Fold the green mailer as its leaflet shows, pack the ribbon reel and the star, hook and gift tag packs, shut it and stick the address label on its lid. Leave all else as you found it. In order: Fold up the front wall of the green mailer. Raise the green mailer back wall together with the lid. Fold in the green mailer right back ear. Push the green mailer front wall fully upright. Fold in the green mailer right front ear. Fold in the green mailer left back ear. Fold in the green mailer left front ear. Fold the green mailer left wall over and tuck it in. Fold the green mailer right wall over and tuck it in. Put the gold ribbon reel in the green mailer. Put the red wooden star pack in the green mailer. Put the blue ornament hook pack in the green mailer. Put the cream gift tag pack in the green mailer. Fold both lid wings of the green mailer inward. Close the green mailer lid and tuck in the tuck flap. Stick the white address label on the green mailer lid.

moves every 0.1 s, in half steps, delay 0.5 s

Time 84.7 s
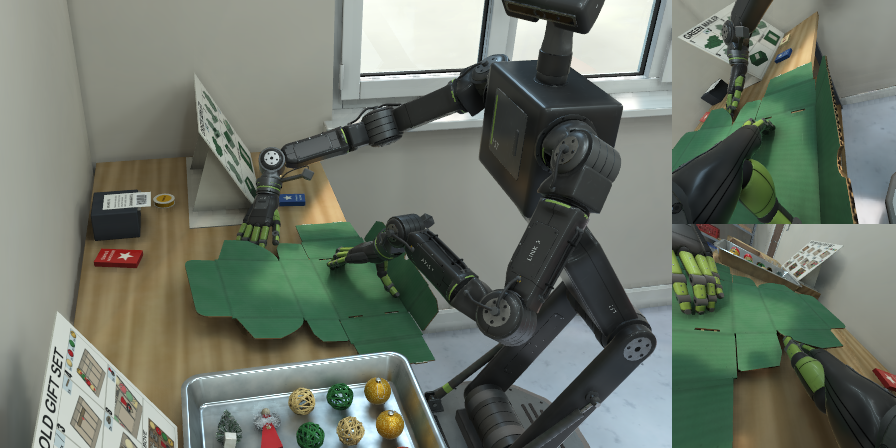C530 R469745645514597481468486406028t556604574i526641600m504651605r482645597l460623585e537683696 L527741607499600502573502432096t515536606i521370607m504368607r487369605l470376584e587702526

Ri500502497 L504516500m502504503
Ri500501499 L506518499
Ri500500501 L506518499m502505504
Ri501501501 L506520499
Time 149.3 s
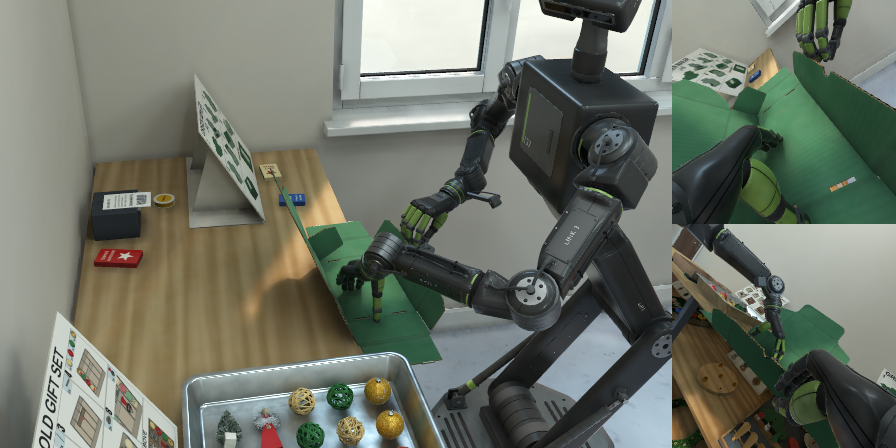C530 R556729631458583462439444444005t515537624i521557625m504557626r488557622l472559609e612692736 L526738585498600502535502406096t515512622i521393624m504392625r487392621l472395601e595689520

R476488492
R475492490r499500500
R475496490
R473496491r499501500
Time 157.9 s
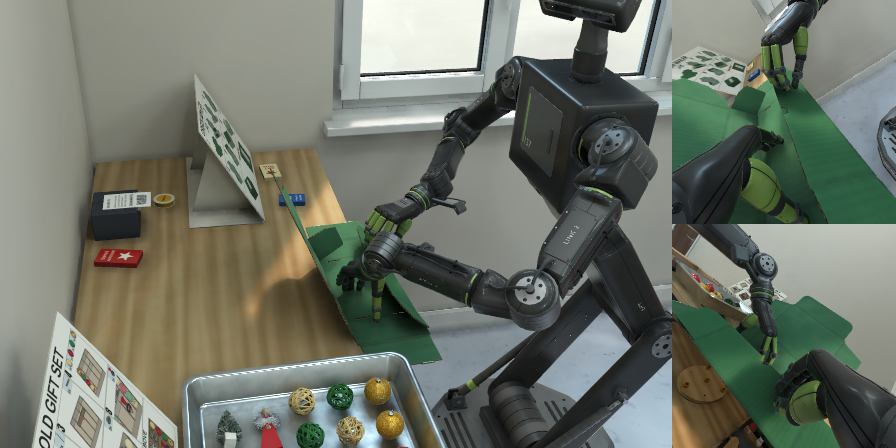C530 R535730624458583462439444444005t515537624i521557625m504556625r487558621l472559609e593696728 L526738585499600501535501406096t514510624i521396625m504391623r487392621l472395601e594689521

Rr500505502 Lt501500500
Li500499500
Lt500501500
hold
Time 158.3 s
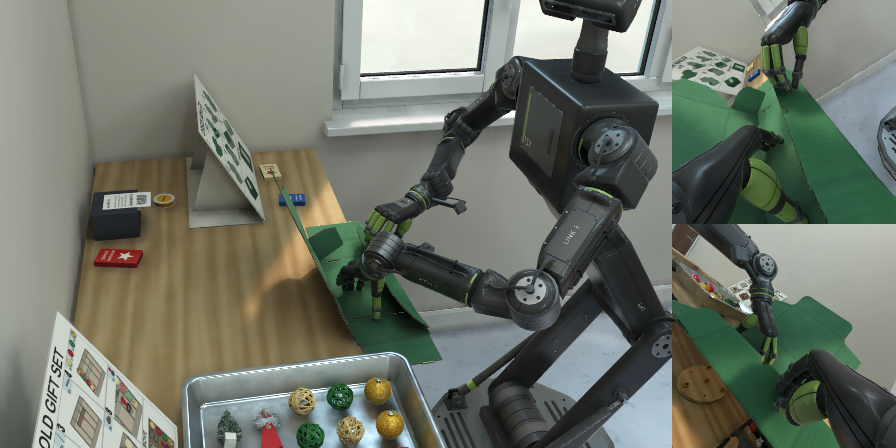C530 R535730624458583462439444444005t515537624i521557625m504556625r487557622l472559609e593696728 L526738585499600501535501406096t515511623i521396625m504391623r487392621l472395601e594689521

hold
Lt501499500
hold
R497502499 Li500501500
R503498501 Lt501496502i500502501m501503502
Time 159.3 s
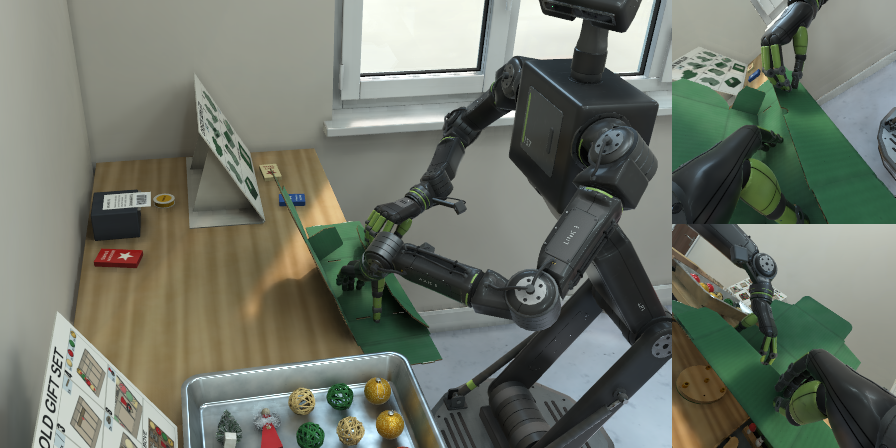C530 R535730624458583462439444444005t515537624i521557625m504556625r488557622l472559609e593695728 L526738585499600501535502406096t515512623i521394624m504391623r487392621l472395601e594689521

R536502527500486500500r500498499
R528506533500484500500r501498499 Lt500497501
R520510539498484501500r501497499 Lt500498501i500499500
R511510544498484501500 Lt500499500
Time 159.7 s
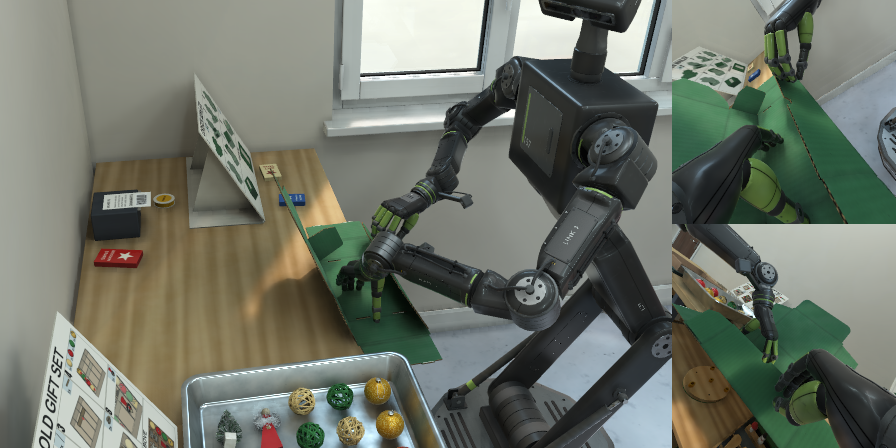C530 R541727626460583462440445442005t515537624i521557625m504556625r487561623l472559609e594692732 L526738585499600501535502406096t515511623i521395624m504391623r487392621l472395601e594689521

R500512545498484501500 Lm500502501
R488512547498484501500 Lt501500500
R481512547497484499500 Li500499500
R479510547499486498500
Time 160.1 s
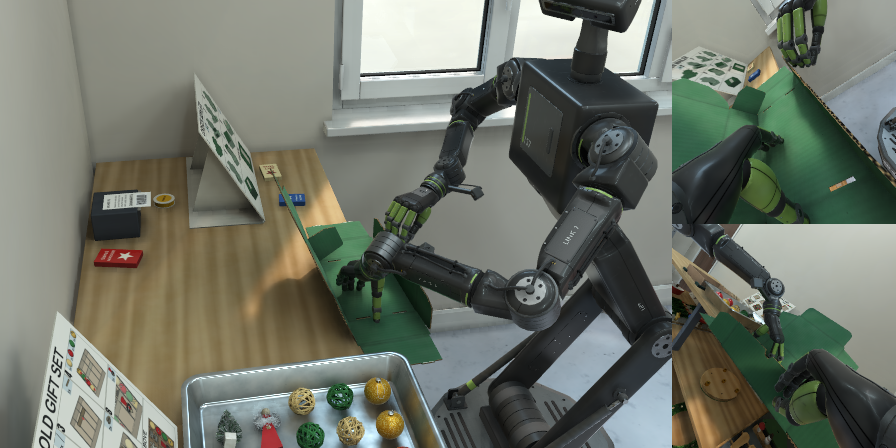C530 R548727631463583458445444438005t515537624i521557625m504556625r487560622l472559609e599684739 L526738585499600501535501406096t515511623i521396625m504391623r487392621l472395601e594689521

R475510544500488500500e526508498
R471510541499488503500 Lt500496501i500501500m500503502
R474506533498490501500 Lt500495501i500502500
R480504523500492500500l500501500 Li500501500
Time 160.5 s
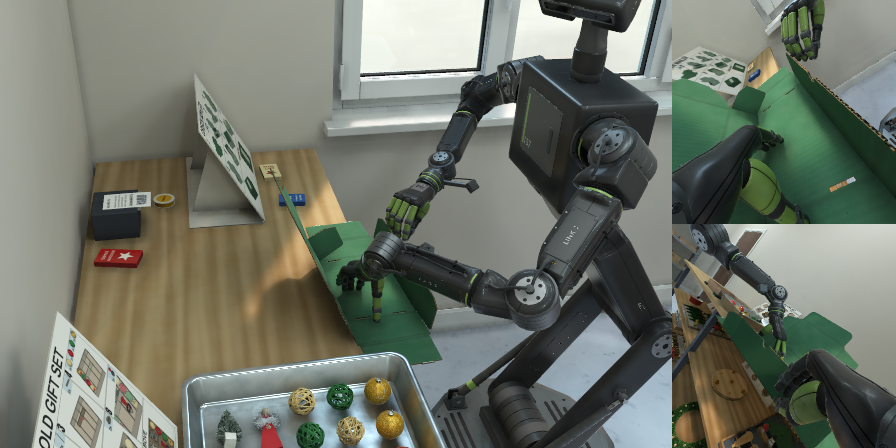C530 R550729641468582452455443432005t515537624i521557625m504556625r488558622l472559609e607678744 L526738585499600501535501406096t515512623i521395624m504391623r487392621l472395601e594689521

R488500511 Lt500496501
Lt501497501i500498499m500502502
Lt500498501
hold
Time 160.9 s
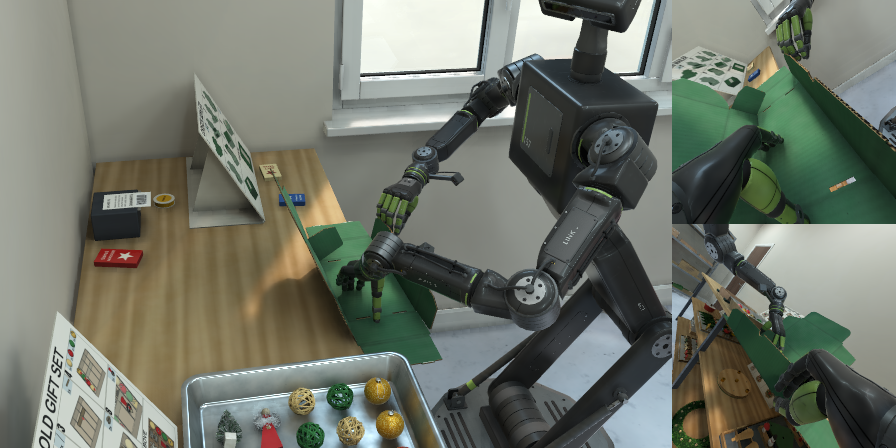C530 R545731651473581448462442428005t515537624i521557625m504557625r488557622l472559609e614680744 L526738585499600501535501406096t515512623i521395625m504391623r487392621l472395601e594689521

R496500497 Lt500499500i500497499
R494502496498496501500
R489504496498490501500 Lt501500500m500501502
R481504494496486502500
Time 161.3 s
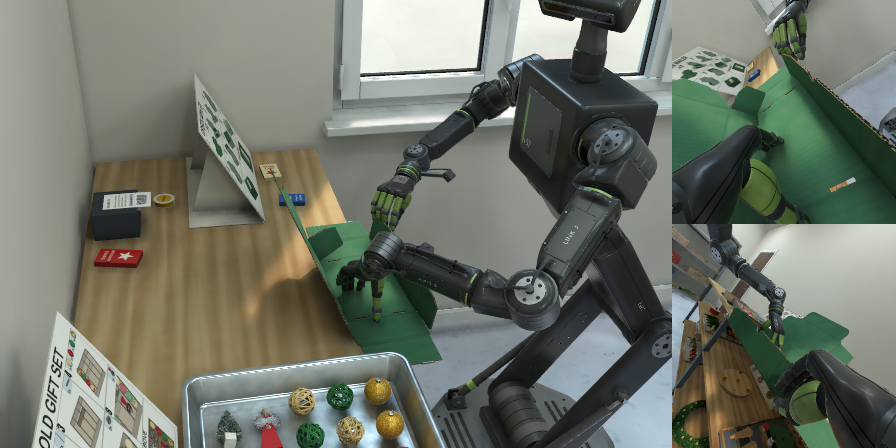C530 R543732655475581447465442427005t515537624i521557625m504556625r488557622l472559609e614681744 L526738585499600501535501406096t515512623i521397625m504392623r487392621l472395601e594689521

R474502493494482501500r499500500e470520484
R470500490496480500500
R468496489500478500500
R469496487500478500500r500501500
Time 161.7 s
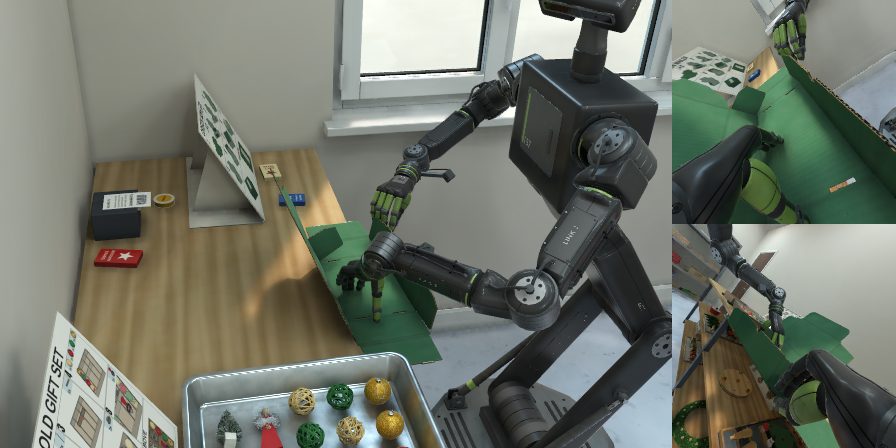C530 R542732655475581447466441427005t515537624i521557625m504556625r488557622l472560609e614682743 L526738585499600501535502406096t514512623i521395625m504392623r487392621l472395601e594689521

R470494484500478500500
R473496482502478499500
R478496482502478499500r500502501
R479496481504478500500
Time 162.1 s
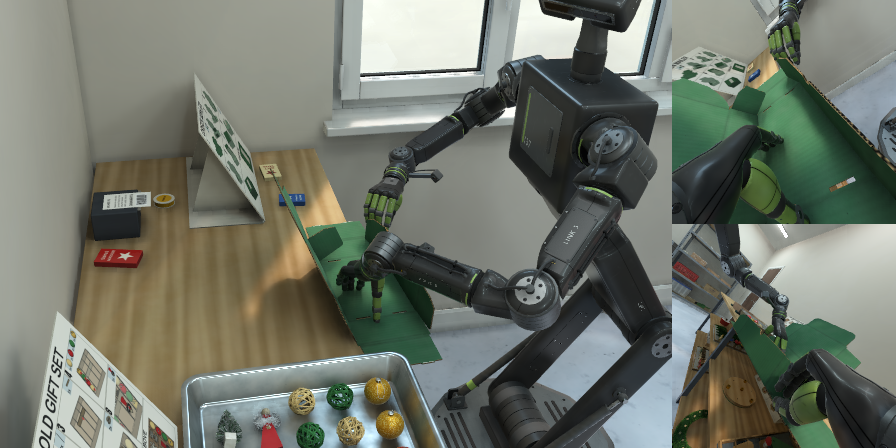C530 R538733653482579441476438425005t515537624i521557625m504556625r487556621l472560609e607686740 L526738585499600501535502406096t515512623i521395624m504391623r487392621l472395601e594689521

R480496479504478500500r500502501
R483496479503478501500
R487496478503480501500
R489494479506480499500
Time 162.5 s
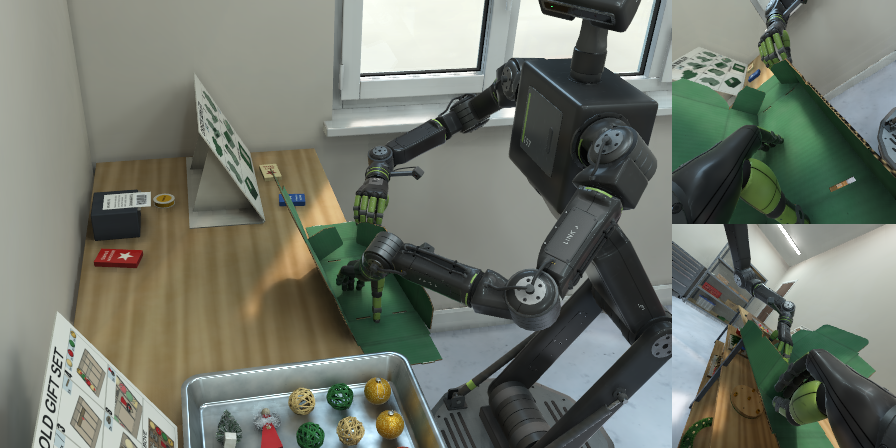C530 R532732650492579439489439422005t515537624i521557625m504557625r487556621l472560609e597689735 L526738585499600501535502406096t515512623i521395624m504391623r487392621l472395601e594689521

R492494479509480500500
R494496479510480502500m501502500r500499500
R495496476510480502500
R496496475510482502500
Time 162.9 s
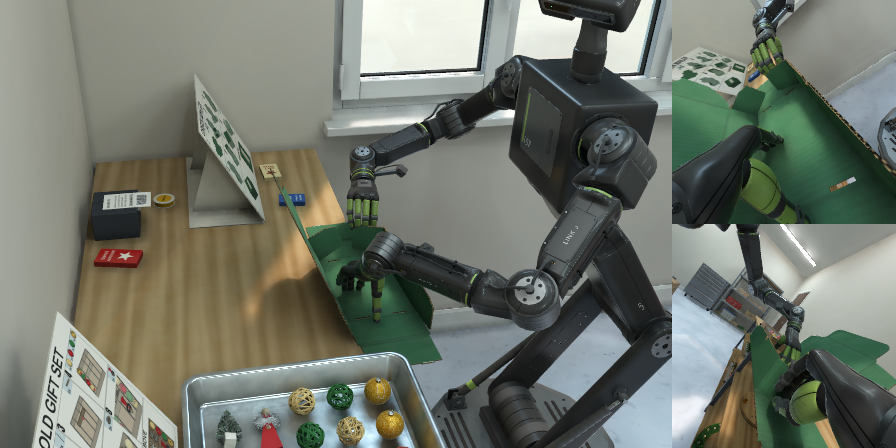C530 R529731647502580440503440420005t515537624i521557625m504556625r487557622l472560609e587691729 L526738585499600501535502406096t515512623i521395624m504391623r487392621l472395601e594689521

R496496475511482504500m500502501e464490478
R499496476513482503500
R497496477513484504500m499502501
R499498480511486504500
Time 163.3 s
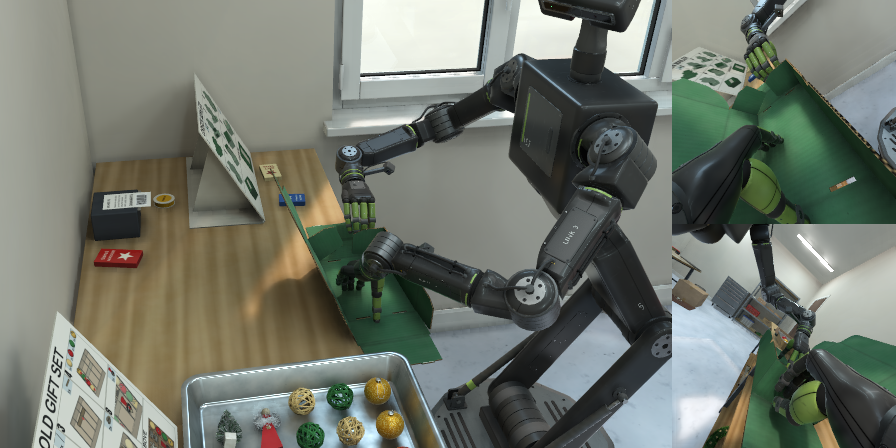C530 R527730642510583446515445418004t515537624i521557625m504555625r487558622l472560609e579691723 L526738585499600501535502406096t515513623i521395624m504391623r487392621l472395601e594689521

R499498485508490503500
R500498491
R501500497503498501500
hold
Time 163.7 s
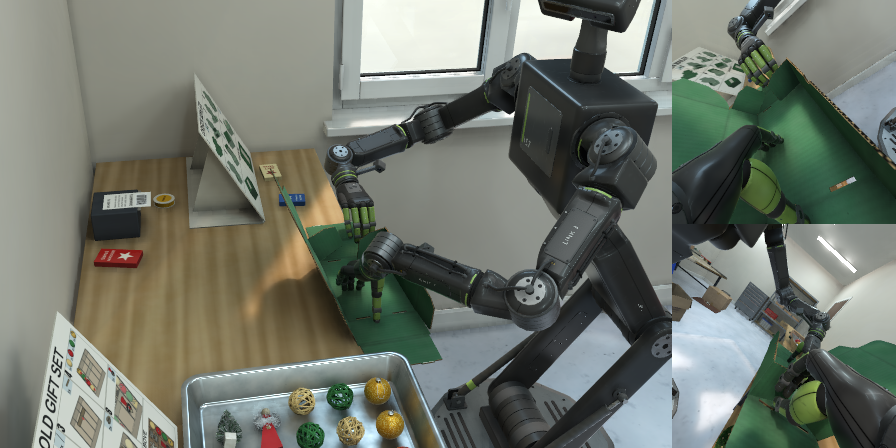C530 R527730638515588454528452417005t515537624i521557625m505556625r487557622l472560609e571690718 L526738585499600501535502406096t515513623i521395624m504391623r487392621l472395601e594689521

hold
hold
Rm500500501
hold
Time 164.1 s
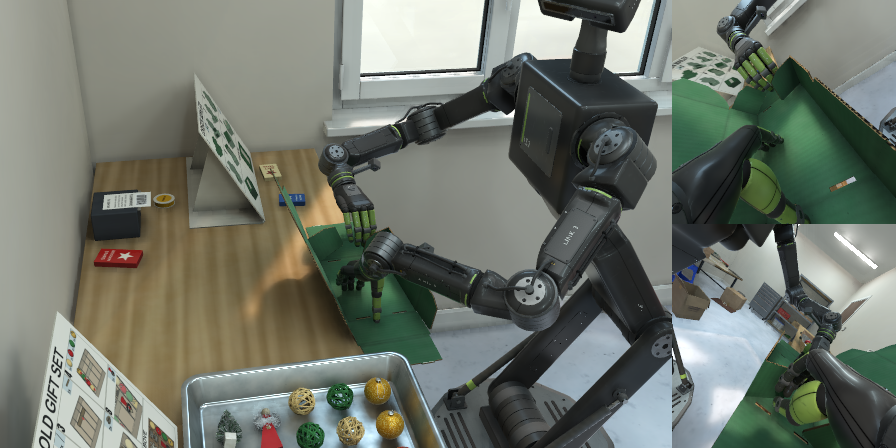C530 R527730635517590461535457417005t515537624i521557625m504557625r487557622l472560609e567689714 L526738585499600501535502406096t515513623i521395624m504391623r487392621l472395601e594689521

R502498499m500499500
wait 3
R501500497
R503498496501498502500
R505498493503496501500
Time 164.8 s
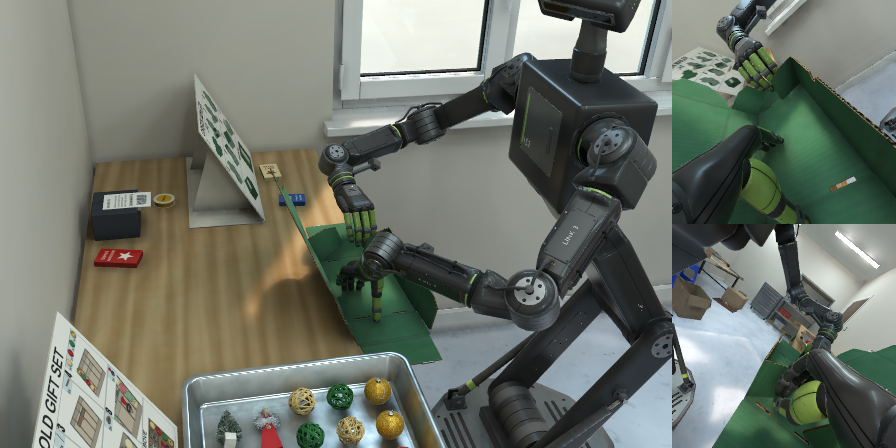C530 R527730635517591461536458417005t515537624i521557625m504557626r487557622l472560609e567689714 L526738585499600501535502406096t515513623i521395624m504391623r487392621l472395601e594689521

R507498492504496503500i499500500
R508498489504496503500
R506498490504496503500
R506498490503496501500i500501501
R507500492503498501500
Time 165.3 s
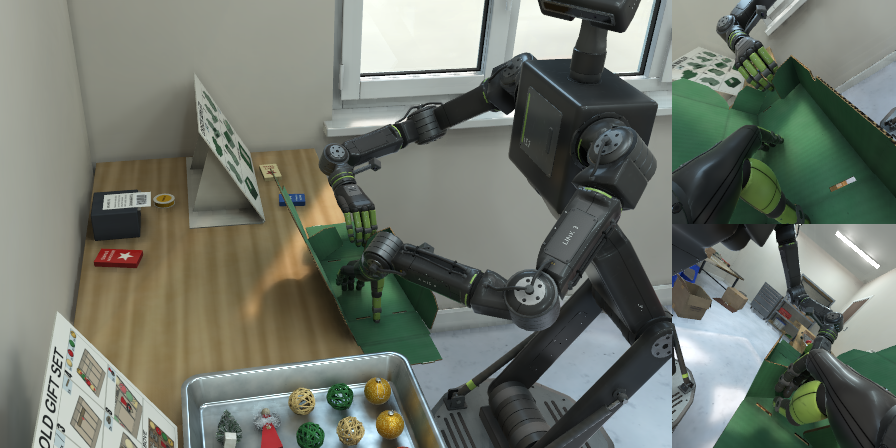C530 R527730635517591462536458417004t515537624i521556625m504557626r487557622l472560609e567689714 L526738585499600501535502406096t515513623i521395624m504391623r487392621l472395601e594689521

R505500493i501502501
hold
hold
Ri500503500
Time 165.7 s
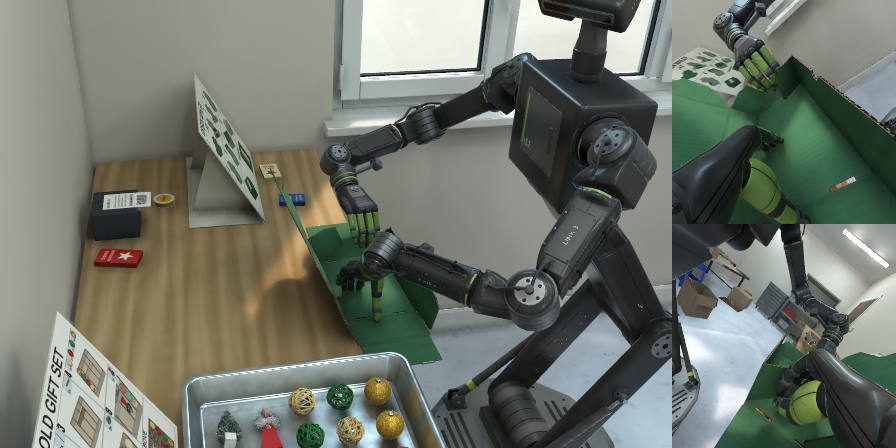C530 R529729633516592464539461417004t515537624i520555625m504557626r487557622l472560609e566689714 L526738585499600501535502406096t515513623i521395624m504391623r487392621l472395601e594689521

hold
hold
Ri500503501
hold
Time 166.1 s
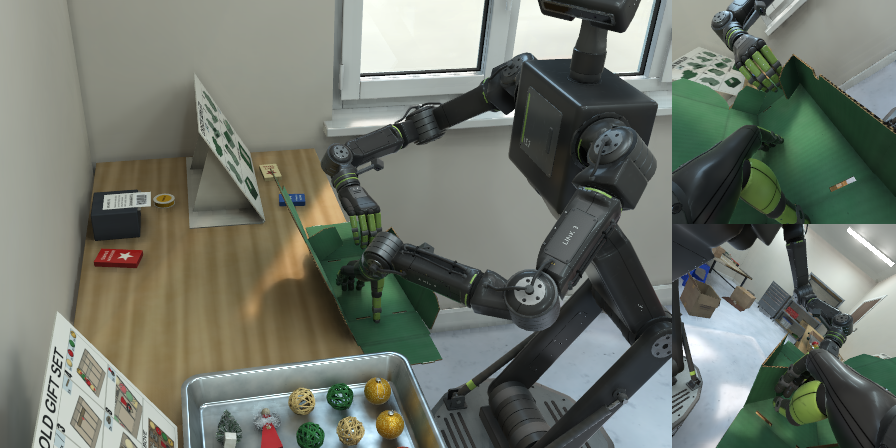C530 R530729632516593466541462417004t515537624i521555625m504557626r487557622l472560609e566689713 L526738585499600501535502406096t515513623i521395624m504391623r487392621l472395601e594689521

hold
hold
hold
Ri501501500
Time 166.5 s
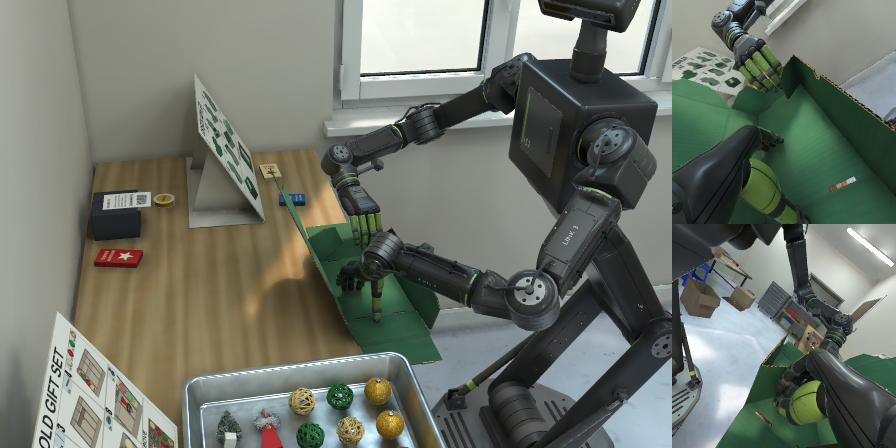C530 R530729632516593466540462417005t515537624i521557625m504557626r487557622l472560609e566689713 L526738585499600501535502406096t515513623i521395624m504391623r487392621l472395601e594689521

Ri501500500
hold
hold
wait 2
Ri499500501
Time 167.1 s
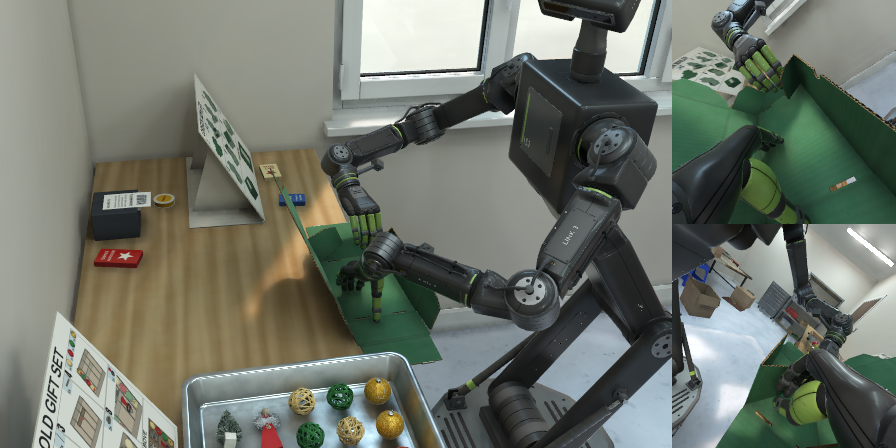C530 R530729632516593466540462417005t515537624i521558626m504557626r487557622l472560609e566689713 L526738585499600501535502406096t515513623i521395624m504391623r487392621l472395601e594689521

hold
hold
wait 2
Ri500500499
hold
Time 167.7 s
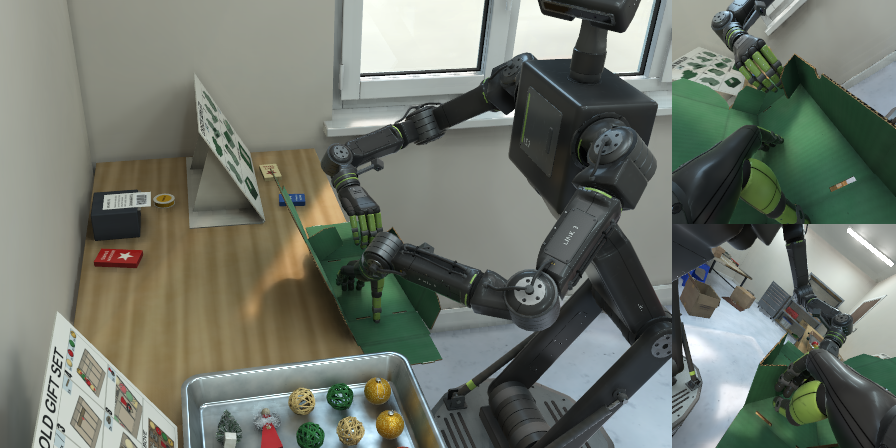C530 R530729632516593466540462417005t515537624i522557626m504557626r487557622l472560609e566689713 L526738585499600501535502406096t515513623i521395624m504391623r487392621l472395601e594689521

hold
hold
Ri501502500
hold
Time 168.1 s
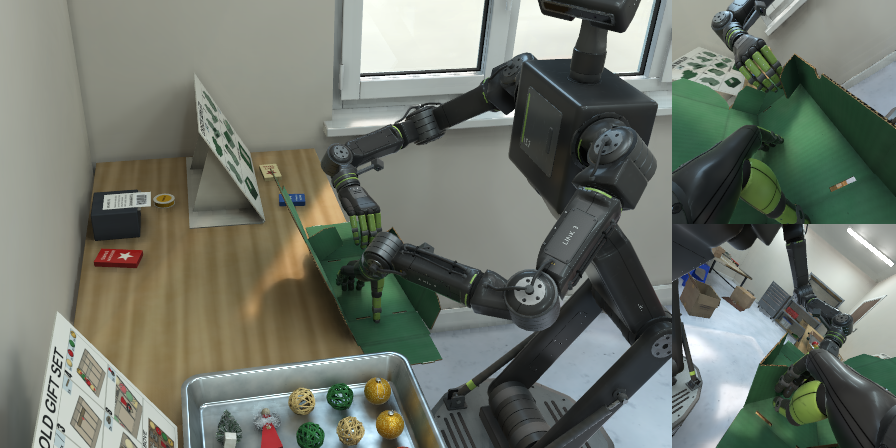C530 R530729632516593466540462417005t515537624i521556626m504557626r487557622l472560609e566689713 L526738585499600501535502406096t515513623i521395624m504391623r487392621l472395601e594689521

Ri501502501
hold
Ri500501501
hold
hold
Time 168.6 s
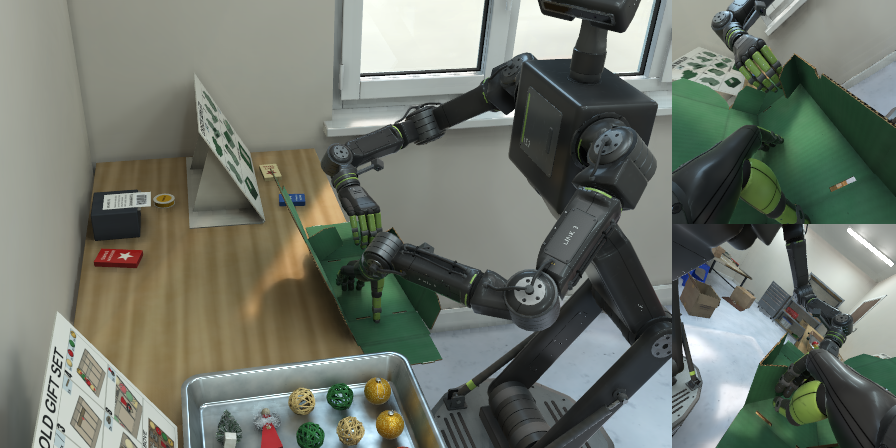C530 R530729632516593466540462417004t515537624i521556625m504557626r487557622l472560609e566689713 L526738585499600501535502406096t515513623i521395624m504391623r487392621l472395601e594689521

hold
hold
Ri499501500
hold
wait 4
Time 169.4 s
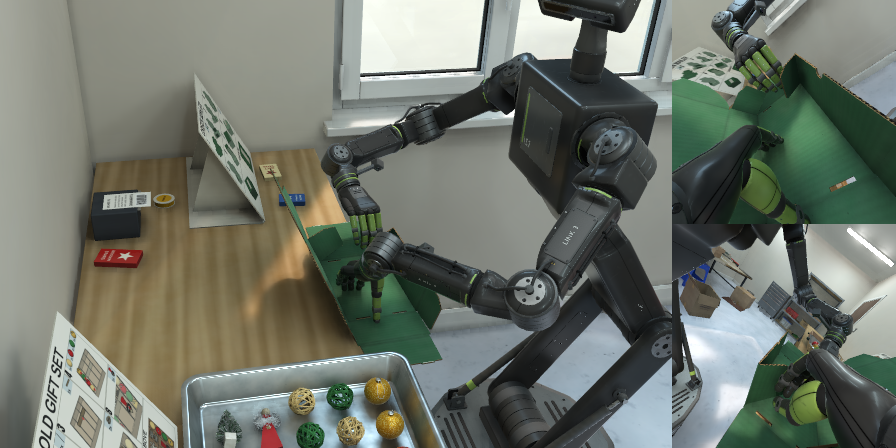C530 R530729632516593466540462417005t515537624i521557626m504557626r487557622l472560609e566689713 L526738585499600501535502406096t515513623i521395624m504391623r487392621l472395601e594689521

hold
Ri501501500
hold
Ri501501501
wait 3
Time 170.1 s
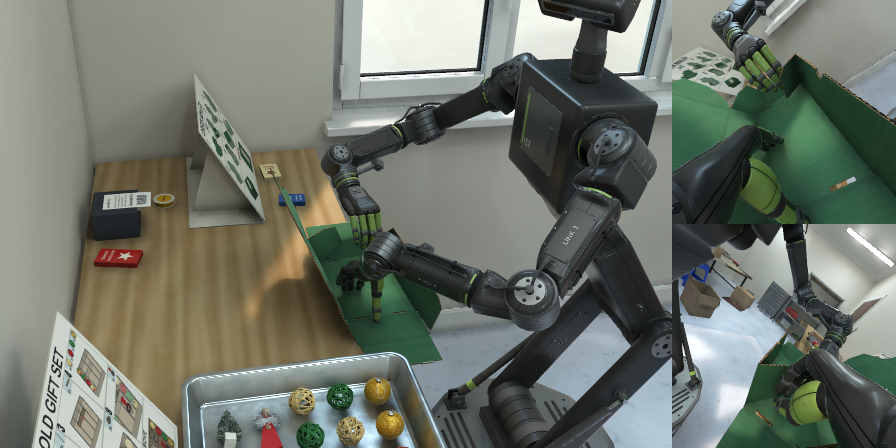C530 R530729632516593466540462417005t515537624i520556625m504557626r487557622l472560609e566689713 L526738585499600501535502406096t515513623i521395624m504391623r487392621l472395601e594689521

hold
hold
hold
hold
Ri500500499
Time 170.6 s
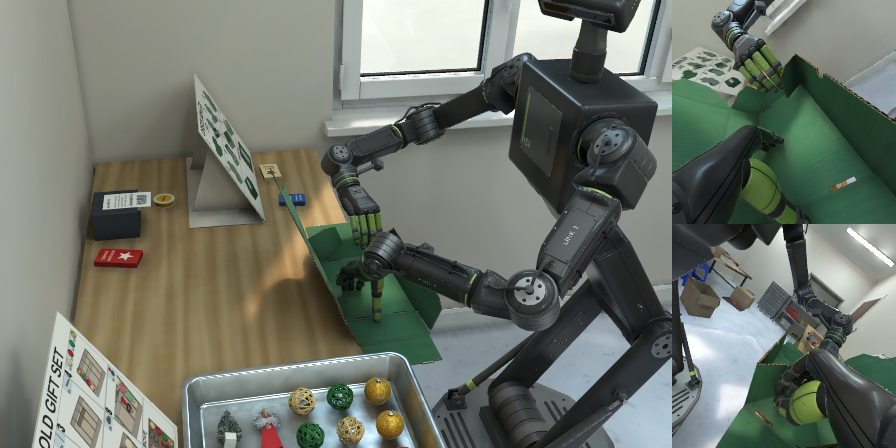C530 R530729632516593466540462417005t515537624i521557626m504557626r487557622l472560609e566689713 L526738585499600501535502406096t515513623i521395624m504391623r487392621l472395601e594689521

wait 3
R497494508
R494490519502504499500
R489490532502510499500i499501501
R489496546500516500500
R492498551500518500500
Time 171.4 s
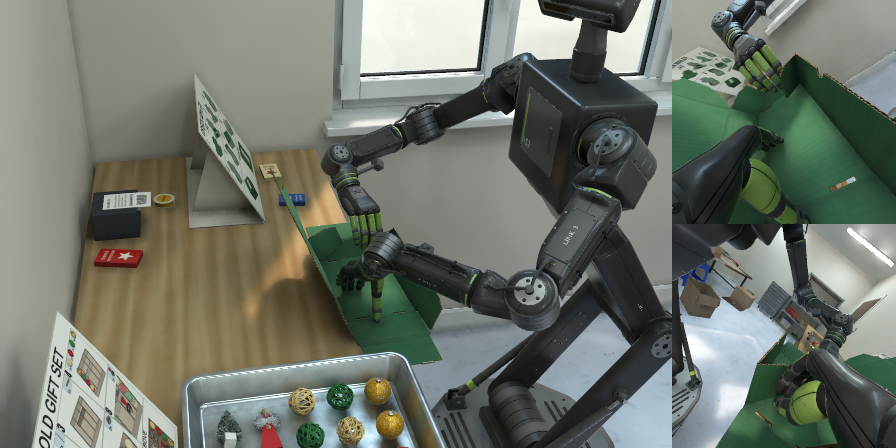C530 R530729632516593466540462417004t515537624i521556625m504557626r487557622l472560609e566689713 L526738585499600501535502406096t515513623i521395624m504391623r487392621l472395601e594689521

R497498548500516500500i500499500
R496486536503512501500
R495470521505510502500
R491456504508506503500e494470519
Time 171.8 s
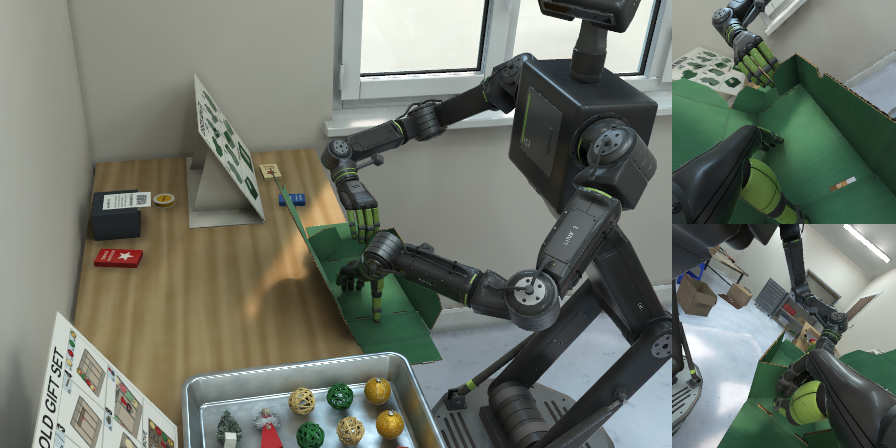C530 R528728637515593466536463415005t515537624i521557625m504557626r487557622l472560609e567687716 L526738585499600501535502406096t515513623i521395624m504391623r487392621l472395601e594689521

R489450496510504502500
R491448487510504502500
R494452479513502503500
R490466467515502504500
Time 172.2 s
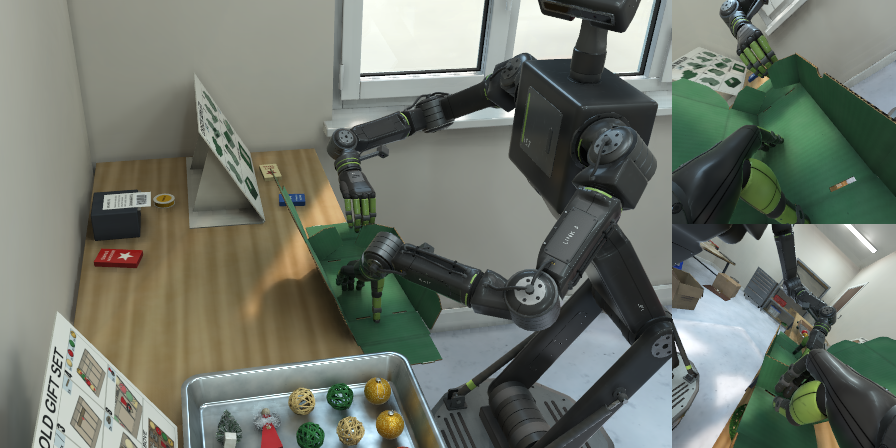C530 R527726647510593465527464411005t515537624i521557626m504557626r487557622l472560609e573685724 L526738585499600501535502406096t515513623i521395624m504391623r487392621l472395601e594689521

R485480456515504504500
R480492452515504504500
R480496452513504503500
R482498460510504502500
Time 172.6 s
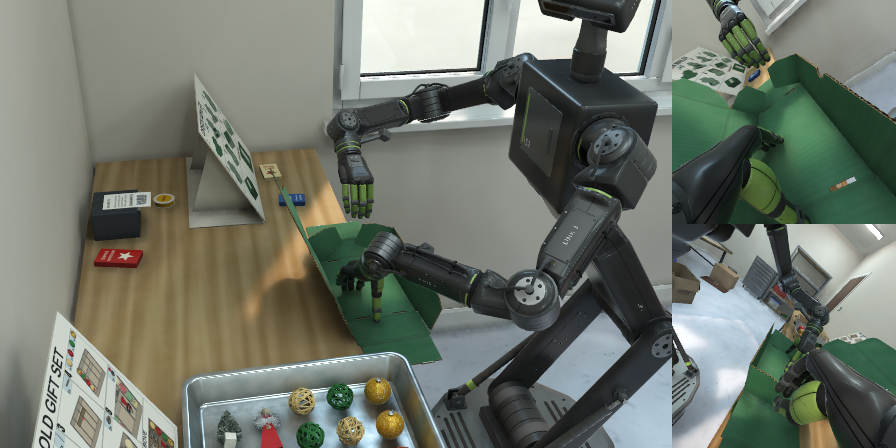C530 R525716646507596472524471407004t515537624i521556626m504557626r487557622l472560609e570679727 L526738585499600501535502406096t515513623i521395624m504391623r487392621l472395601e594689521

R486498471505502502500
R493498486
R498498496501500502500
hold
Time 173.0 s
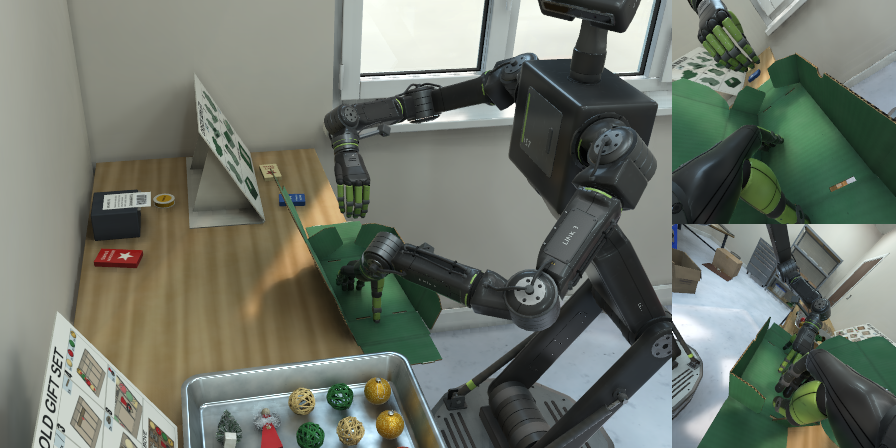C530 R521712637504598483522482404004t515537624i521556626m504557626r487557622l472560609e563677721 L526738585499600501535502406096t515513623i521395624m504391623r487392621l472395601e594689521

hold
R501504488502500499500t500494501i500506500m500506500r500506500l500505500
R498508474504502500500t500482500i500518500m500514499r500515500l500512500
R498514461508502503500t500482500i500518500m500514499l498516500
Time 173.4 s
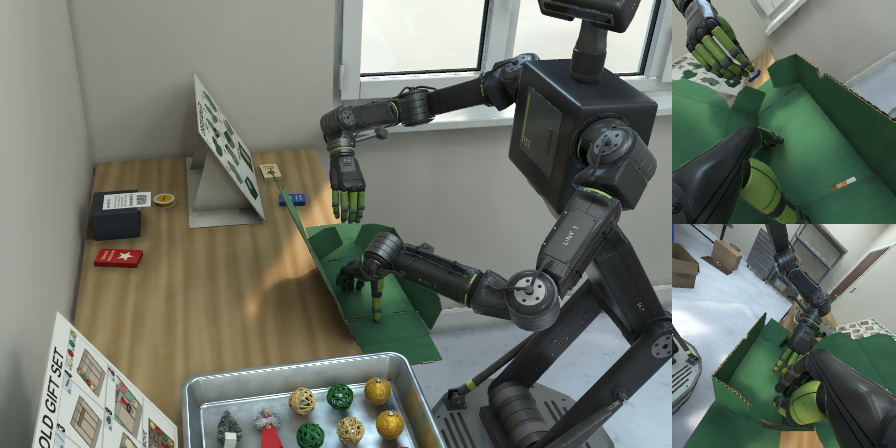C530 R519712632503599487521486403004t515537624i521556626m504557626r487557622l472560609e559677715 L526738585499600501535502406096t515513623i521395624m504391623r487392621l472395601e594689521

R501522453510502502500m500513500r500510500l500513500
R501532453510502502500r500507499l500508500
R501540462511502504500
R504548476508502503500m500502500r500503500
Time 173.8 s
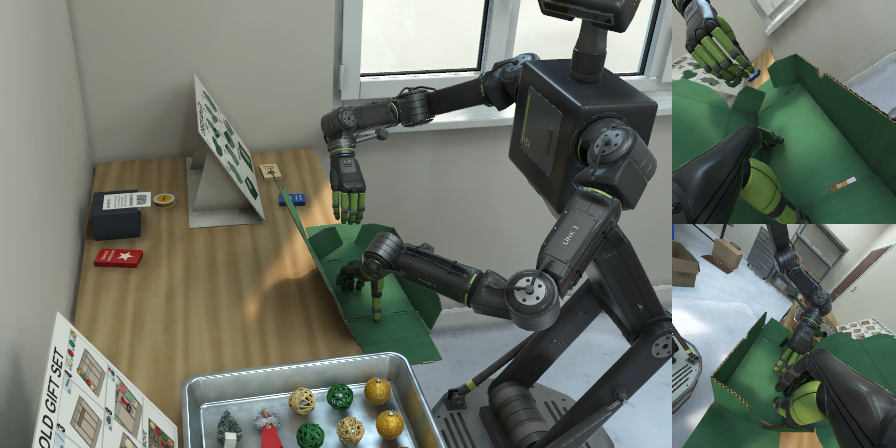C530 R519713631503599488521487403010t515534625i521559626m504559626r487560622l472562609e558677715 L526738585499600501535502406096t515513623i521395624m504391623r487392621l472395601e594689521

R504556485505502502500
R501558493503500501500
R498554496503500501500e504514491
R499544498
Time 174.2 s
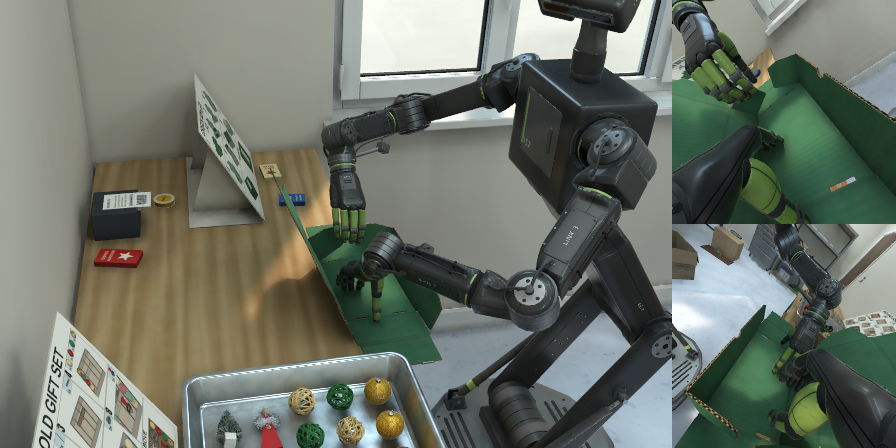C530 R519718622502600495520495402041t515519624i521575626m504574625r487574622l472578610e555679707 L526738585499600501535502406096t515513623i521395624m504391623r487392621l472395601e594689521

R501530497501500502500
R502516499
hold
hold
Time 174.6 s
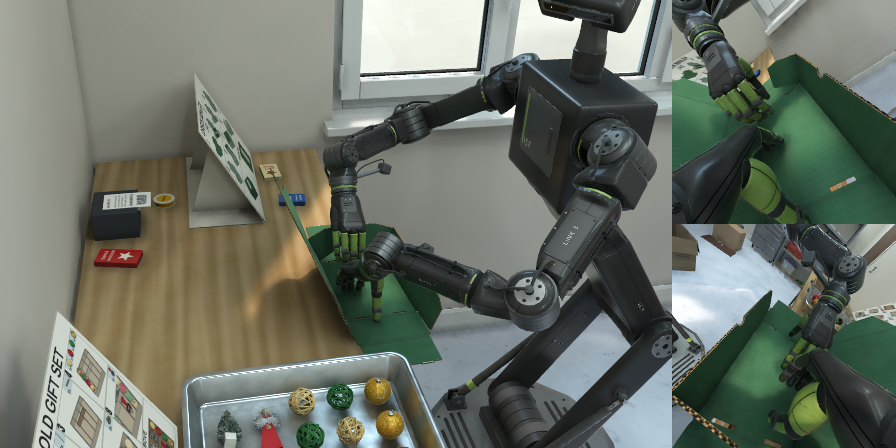C530 R519729619501600499519499402042t515518624i521575626m504576625r487576622l472578610e555683702 L526738585499600501535502406096t515513623i521395624m504391623r487392621l472395601e594689521

hold
hold
hold
R500502500
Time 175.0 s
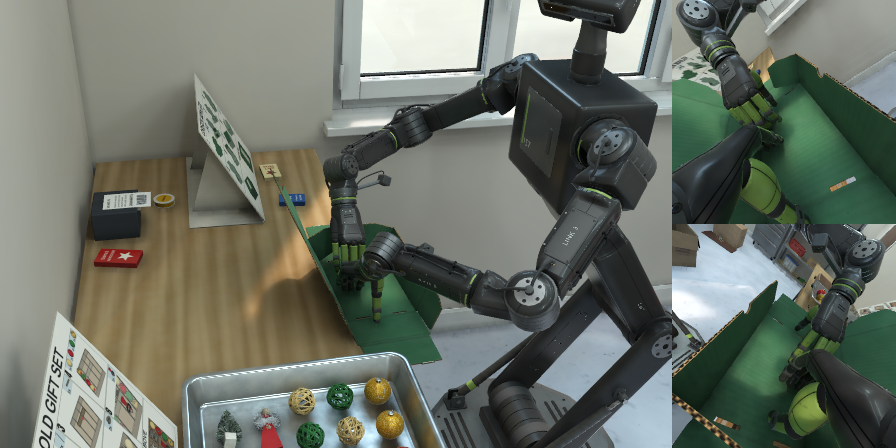C530 R519736618500600500519500402042t515518624i521575626m504576625r487576622l472578610e556685701 L526738585499600501535502406096t515513623i521395624m504391623r487392621l472395601e594689520

R500508500
R500512500
R500512500
R500514500
R500518500i500501500
R500520500
R501522502i500502500
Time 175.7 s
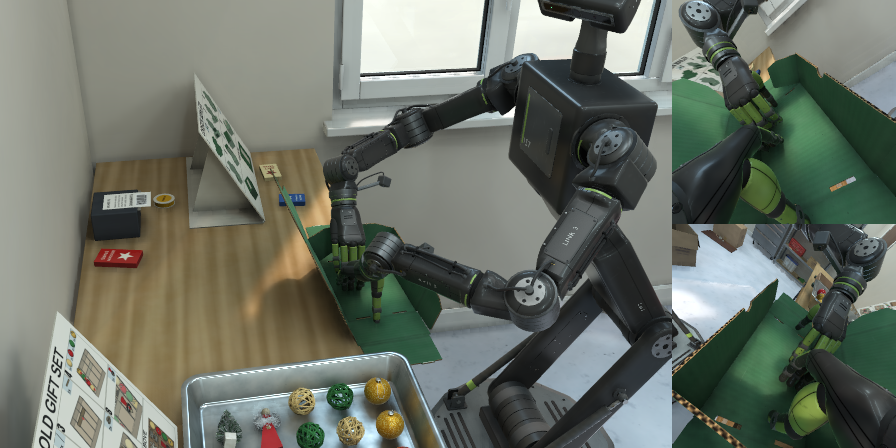C530 R519737619500600500519500402042t515518624i521575626m504576625r487576622l472578610e556685701 L526738585499600501535502406096t515513623i521395624m504391623r487392621l472395601e594689521

hold
Ri500503500
R501524502
Rt499502501
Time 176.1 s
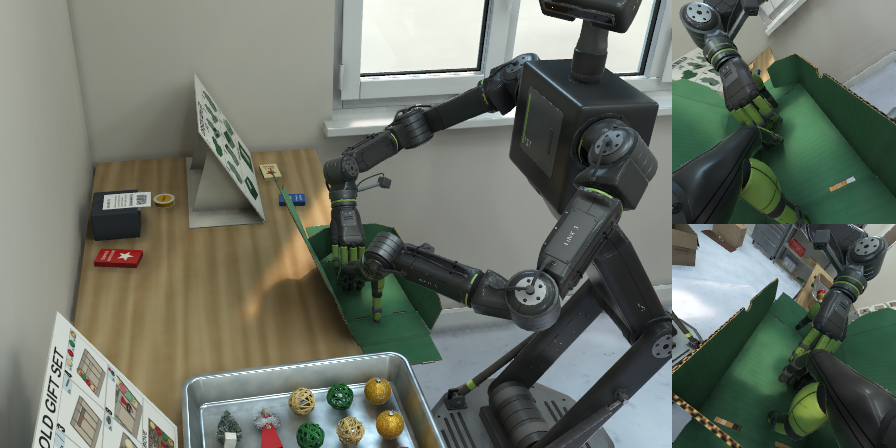C530 R519737618500600499519500402043t515517624i521574625m504576625r487576622l472578610e556686700 L526738585499600501535502406096t515512623i521395624m504391623r487392621l472395601e594689521

Ri500503501m501500501
Ri500502501
Rt500507499i500498500m500498500
Rt500512498i500495499m500497499
R502524504t500509499i500497500m500498500
Rt499507499i500498500m500499500 L509516491496500493500
Rt499505499i500499500m500501500 L512494485499500494500
Rt499504500 L516470478501500497500
Rt499503500i499500500m500502500 L513450478504500500500
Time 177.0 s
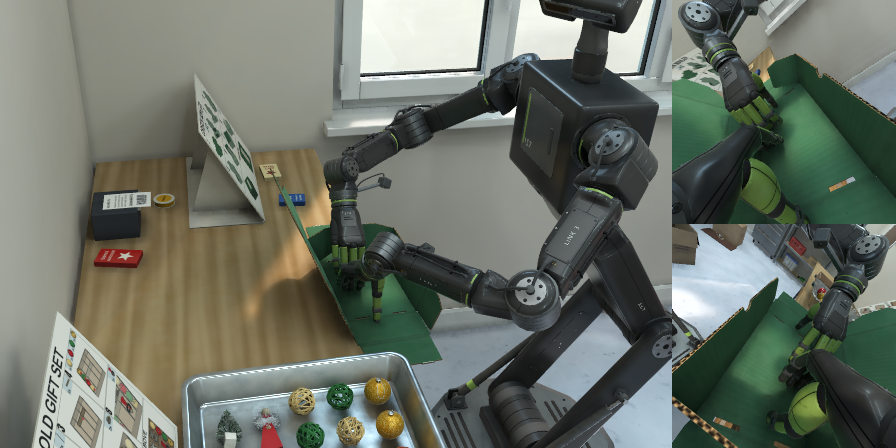C530 R519737618499600500519500402043t516517625i521574625m504575625r487576622l472578610e556686700 L526738585499600501535502406096t514512623i521395624m503391623r487392621l472395601e594689521

R504522503 L510454484504500500500t500502499i500498499
Rt499505500i499500500m500501500 L504476494
Rt499507499i499499500m500500501
Rt499509499i500498500m500499500
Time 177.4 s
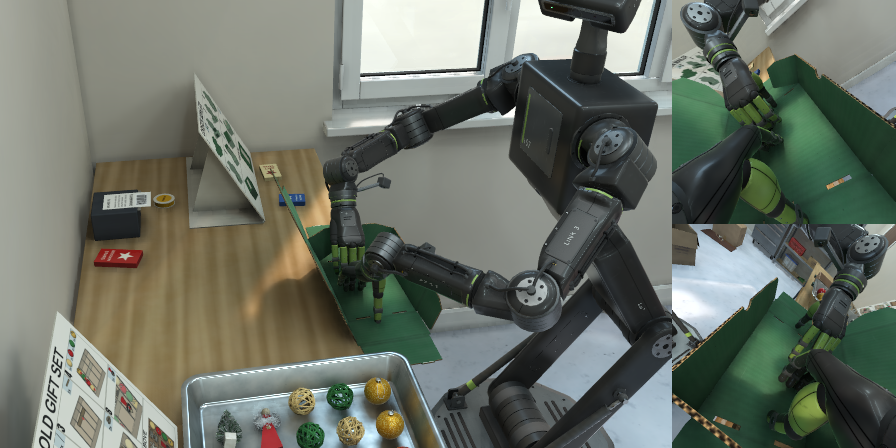C530 R519738618500600500519500402042t516517624i522574625m504573625r487576622l472578610e556686700 L527738584500600501535501406096t514511623i521395624m503391624r487392621l472395601e595689519

hold
hold
hold
Rt499508499 L500500500
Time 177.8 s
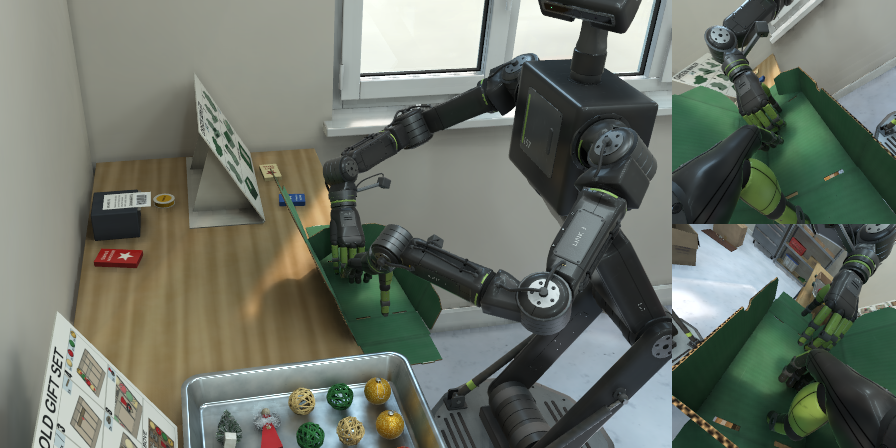C530 R519738618500600500519500402042t516517624i521574625m504574625r487576622l472578610e556686700 L529730580500600504535504406096t515513622i521396625m503393625r487392621l472395601e598686515

Rt499507500i499499500 L498502501
Rt499506500
L500500500
Rt499505500m500501501
L501498497t500495502i500504500m501506500r500505501l500504502
Rt499504500i500500501 L503492487505498502500t500489502i500511500m501512500r500511501l500508505
Rm500501500 L504486473511498504500m500512501r500513500
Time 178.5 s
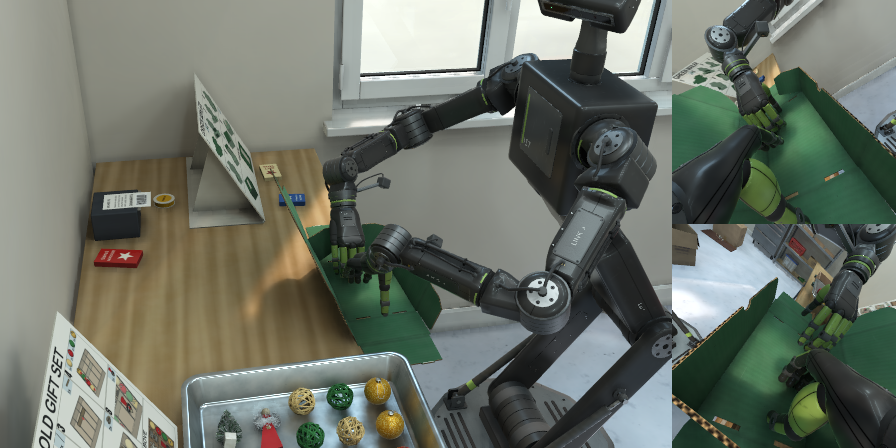C530 R519738618500600500519500402042t517517624i522574625m504574625r487576622l472578610e556686700 L529730581500600504535504406096t515514622i521397625m504393625r487392621l472395601e597686515

Rt498503500 L504482455514500506500t500486501i501506499m500513501r500511500
R504522503i500501500 L503478445518500509500t500487500i501508499m500512500r500511500l500502501
Rm500501500 L503480438521500510500t500488500i500512500m500512500r500512500l501507503
Rt498503500 L501486435522498509500t500488500i500511500m500512500r500512500
